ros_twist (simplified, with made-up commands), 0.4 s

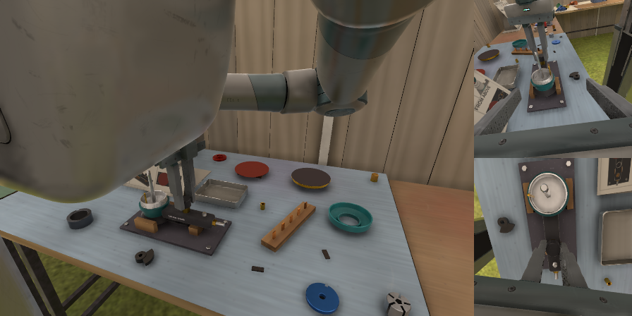R 308 88 89, 0 -1 -100, 98 -21 0, 26. L 272 307 129, 0 -91 -41, -100 0 0, 128. Base. Camera -105 -228 431, 83 36 -42, 38 -92 -2

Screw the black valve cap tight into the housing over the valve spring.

right_twist: {linear: {x: -0.002, y: 0.001, z: 0.000}, angular: {x: 0.00, y: -0.01, z: -1.50}}
right_gripper: {position: 0.022}
left_twist: {linear: {x: 0.000, y: 0.000, z: 0.000}, angular: {x: 0.00, y: 0.00, z: 0.00}}
left_gripper: {position: 0.128}
cmd_vel: {linear: {x: 0.000, y: 0.000}, angular: {z: 0.000}}
